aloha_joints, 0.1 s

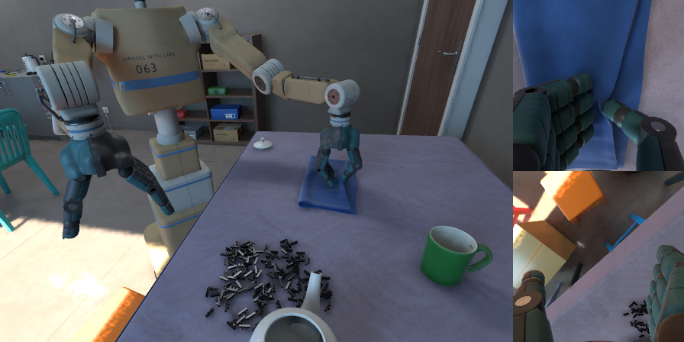R joints 52 18 68 20 -117 -81, 646 -262 154, 0 0 -100, 0 100 0, 156, tips 0 -96 181, 43 93 184, 14 93 184, -14 93 184, -43 93 184. L joints 52 24 40 21 -91 -139, 676 372 32, 2 1 -100, 71 71 3, 15, tips 0 22 180, 43 -19 184, 14 -19 184, -14 -19 184, -43 -19 184. Torso joints 485. Camera 1206 -224 490, -77 42 -49, 51 86 -7
[0.911, 0.413, 0.704, 0.359, -1.586, -2.423, 0.09, 0.000, 0.022, 0.180, 0.043, -0.019, 0.184, 0.014, -0.019, 0.184, -0.014, -0.019, 0.184, -0.043, -0.019, 0.184, 0.902, 0.309, 1.190, 0.342, -2.035, -1.408, 1.00, 0.000, -0.096, 0.181, 0.043, 0.093, 0.184, 0.014, 0.093, 0.184, -0.014, 0.093, 0.184, -0.043, 0.093, 0.184, 0.485]

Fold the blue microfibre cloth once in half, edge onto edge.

[0.897, 0.409, 0.728, 0.358, -1.593, -2.415, 0.04, 0.000, 0.017, 0.180, 0.043, -0.014, 0.184, 0.014, -0.014, 0.184, -0.014, -0.014, 0.184, -0.043, -0.014, 0.184, 0.902, 0.309, 1.188, 0.342, -2.035, -1.408, 1.00, 0.000, -0.096, 0.181, 0.043, 0.093, 0.184, 0.014, 0.093, 0.184, -0.014, 0.093, 0.184, -0.043, 0.093, 0.184, 0.485]
